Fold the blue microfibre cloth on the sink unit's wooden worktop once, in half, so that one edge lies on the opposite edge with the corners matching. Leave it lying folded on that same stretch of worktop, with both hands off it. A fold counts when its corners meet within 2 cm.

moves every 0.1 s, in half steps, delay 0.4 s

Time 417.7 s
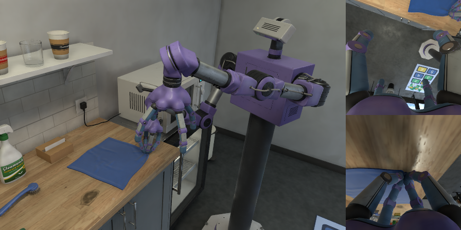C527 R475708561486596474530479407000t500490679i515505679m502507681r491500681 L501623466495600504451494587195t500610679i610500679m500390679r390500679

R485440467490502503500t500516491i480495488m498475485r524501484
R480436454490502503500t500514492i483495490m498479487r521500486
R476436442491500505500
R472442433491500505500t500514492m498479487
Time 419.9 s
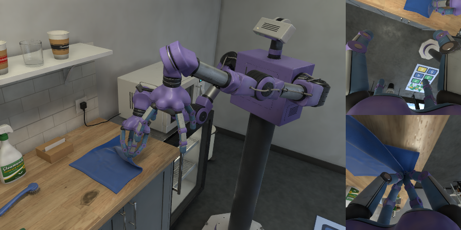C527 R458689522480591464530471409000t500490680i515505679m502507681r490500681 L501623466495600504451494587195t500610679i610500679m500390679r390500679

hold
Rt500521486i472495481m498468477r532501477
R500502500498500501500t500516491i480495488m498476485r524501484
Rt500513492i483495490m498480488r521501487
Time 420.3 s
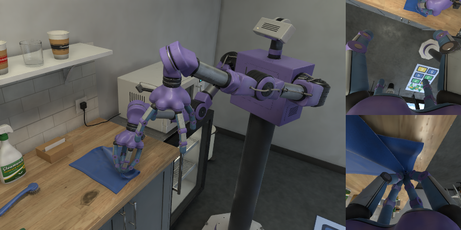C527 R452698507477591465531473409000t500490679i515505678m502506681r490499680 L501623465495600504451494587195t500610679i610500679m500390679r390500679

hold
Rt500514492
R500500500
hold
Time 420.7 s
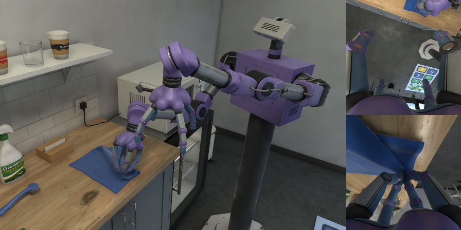C527 R452698507476590464531472409000t500490679i515505679m502506681r490500681 L501623465495600504451494587195t500610679i610500679m500390679r390500679

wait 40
R493512481
R490522464501500502500
R491524466t500515491i481495489m498477486r523500485
R495516480t500518489i477495486m498474483r527500482
R497508490t500520488i474495483m498470480r530501479
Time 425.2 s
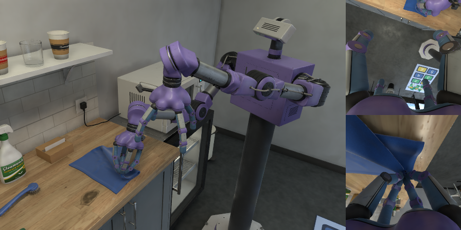C527 R452699507476590464531472409000t500489680i516505679m502506681r490500681 L501623466495600504451494587195t500610679i610500679m500390679r390500679

Rt500519489i475495485m498472482r529501481
R501500497498500501500t500514492i483495490m498480488r521501487
R500500500
hold
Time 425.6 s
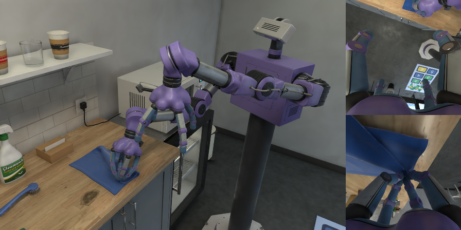C527 R450703501476590464531472409000t500489679i516505679m502506681r490499681 L501623466495600504451494587195t500610679i610500679m500390679r390500679

hold
hold
hold
hold
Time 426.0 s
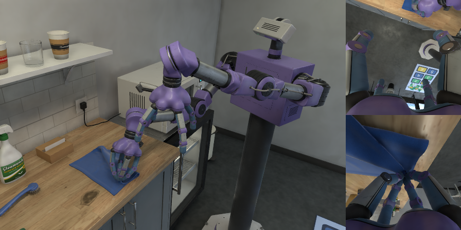C527 R450703500475590464531472409000t500490680i516505679m502506681r490500681 L501623466495600504451494587195t500610679i610500679m500390679r390500679

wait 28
R505488501502502499500
R509474504501502497500
R507462500501502497500t500515491i481495489m498477486r524500485
R500460500t500514492i482495490m498479488r522500487
R496458493
R492464491500502500500m498479487
R493478492
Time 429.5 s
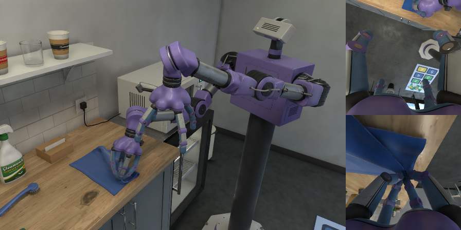C527 R451700501476590464530472409000t500490680i516505679m502506681r490500681 L501623466495600504451494587195t500610679i610500679m500390679r390500679

hold
R500498500
hold
hold
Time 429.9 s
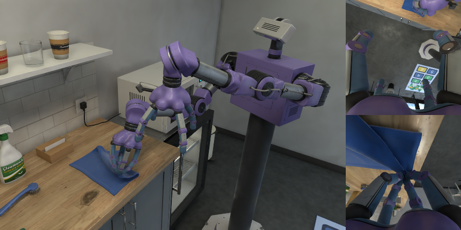C527 R451692500476590465529472408000t500489680i516505679m502506681r490499681 L501623466495600504451494587195t500610679i610500679m500390679r390500679

hold
hold
R493500492498500501500
R488500484498500504500
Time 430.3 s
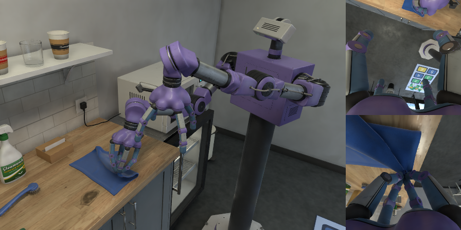C527 R450691499476590465528472408000t500489680i516505679m502506681r490499681 L501623466495600504451494587195t500610679i610500679m500390679r390500679

R484508481
R488520484499500503500
R490528487499500503500t500516490i479495487m498476484r525501483
R495536491498500504500t500519488i475495484m498472481r529501480
R497536495t500521486i472495481m498469478r532501477
R498534497t500523485i469495479m498465475r535501474
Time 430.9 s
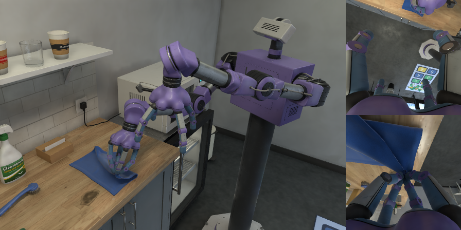C527 R448692497474590464529472409000t500489680i516505679m502506681r490499681 L501623466495600504451494587195t500610679i610500679m500390679r390500679

R499520498t500518489i476495485m498473482r528501481
Rt500513492i483495490m498480488r521500487
hold
hold
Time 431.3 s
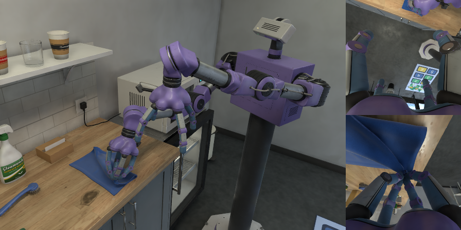C527 R447698495473589463529471409000t500490679i515505679m502506681r490499681 L501623466495600504451494587195t500610679i610500679m500390679r390500679

Rt500514492
hold
hold
hold
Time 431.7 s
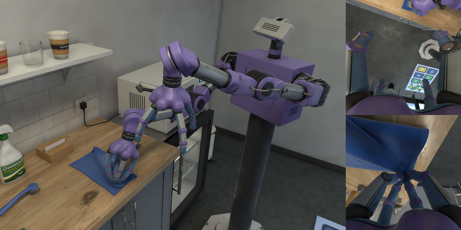C527 R447701494472589463529471409000t500489680i516504679m502506681r490499681 L501623466495600504451494587195t500610679i610500679m500390679r390500679

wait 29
R500502500t500513493i484496491m498481489r520501488
R500504500501500502500t500498498i498496496m498498496r504501494
R499506498t500473501i522496500m498527500r475501500
Rt500464500i533496500m498544499r456501501
R497502495501500502500t500467500i536497501m499540501r465501500
R495502491499500503500t500479499i523499501m500529499r475500499
R489502485497500506500t500490499i510500500r490500498
R483502480493500508500
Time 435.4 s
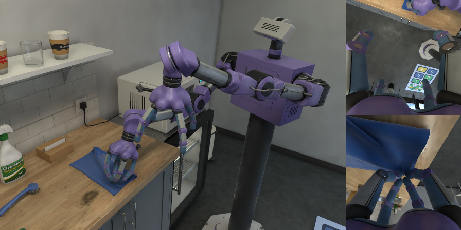C527 R446702494472589464530472409022t500475680i525501678m501516680r480500679 L501623466495600504451494587195t500610679i610500679m500390679r390500679

R479498473492500510500
R478494471491500512500
R478488471491500512500
R480482474490502511500
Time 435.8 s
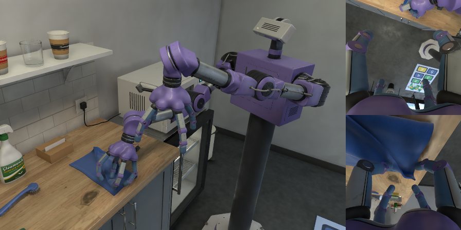C527 R445702492469587462530472409086t500447679i554500679m500552679r447500679 L501623466495600504451494587195t500610679i610500679m500390679r390500679

R484466481
R491462489498500504500
R496470493
hold
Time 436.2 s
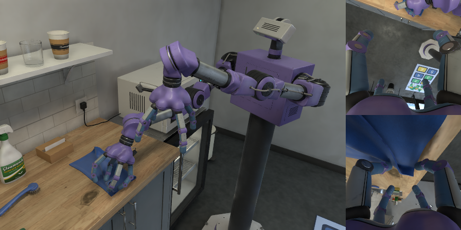C527 R440700486462582457533469411088t500446679i554500679m500553679r446500679 L501623466495600504451494587195t500610679i610500679m500390679r390500679

R500500500
hold
hold
R497472518499510498500
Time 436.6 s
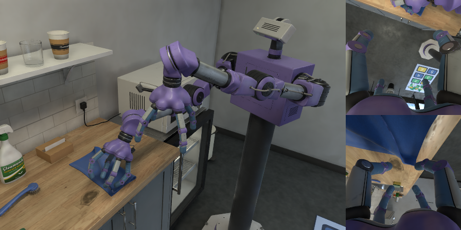C527 R438694484460580456533468411088t500446679i554500679m500554679r446500679 L501623466495600504451494587195t500610679i610500679m500390679r390500679

R495442535498522497500
R493436555499528494500
R487448573499530494500
R482462589499532494500
R483472598500532493500
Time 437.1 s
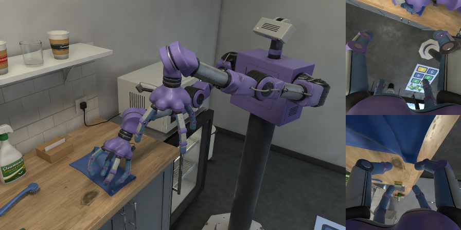C527 R438690486459580457529467410088t500446679i554500679m500554679r446500679 L501623465495600504451494587195t500610679i610500679m500390679r390500679

R483480598500532493500
R483488598500534493500
R483496602500534493500
R483502602500532493500
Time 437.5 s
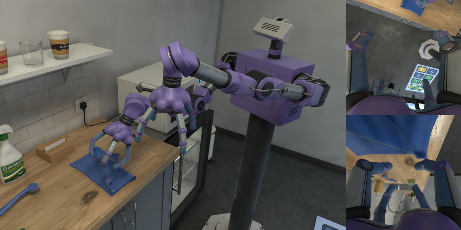C527 R435680502454582465507464407088t500446679i554500679m500554679r446500679 L501623466495600504451494587195t500610679i610500679m500390679r390500679

R483510602500532493500
R486518599499534494500
R488532595499534494500
R492546590500532493500
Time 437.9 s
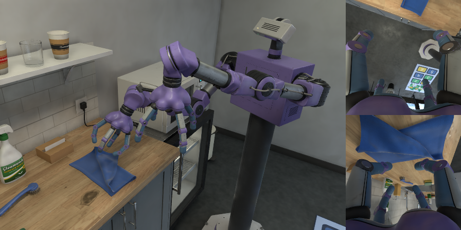C527 R432678524451584476484464408088t500446679i554500679m500554679r446500679 L501623466495600504451494587195t500610679i610500679m500390679r390500679

R494540566501524495500
R497520530501512497500
R499502505
hold
